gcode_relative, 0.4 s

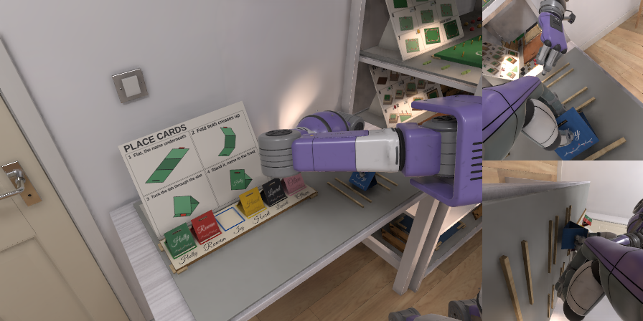R 461 18 870, 75 44 -49, -53 85 -4, 0, tips 22 44 80, 17 46 124, 6 44 74, -10 40 66. L 384 167 870, -2 4 -100, -44 89 5, 15, tips 15 -32 124, 21 -62 125, 4 -62 125, -13 -60 121. Base. Camera -381 595 1531, 81 -4 -58, -11 -99 -9

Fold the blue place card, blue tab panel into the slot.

T2 G91 G1 X-1.5 Y6.6 Z6.8 A0.0 B0.0 C0.5 S6.5
T2 M100 (thumb) -1.6 -0.3 0.4
T2 M100 (middle) -0.1 2.0 -0.9
